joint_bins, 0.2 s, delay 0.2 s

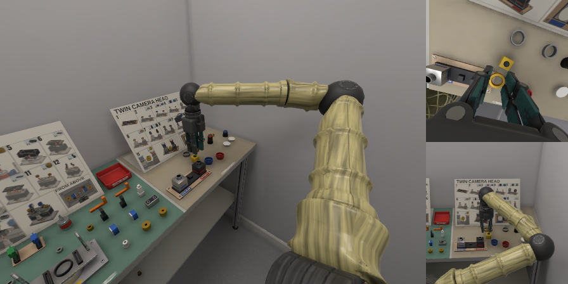R joints 143 65 45 114 -70 -88 29, 625 -405 103, 0 -1 -100, 19 -98 1, 29. Torso joints 421. Base. Head -41 31. Camera 118 -61 491, 64 -57 -51, -66 -75 0

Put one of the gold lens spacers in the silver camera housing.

128 121 134 142 133 134 147 53 128 128 128 128 128 128
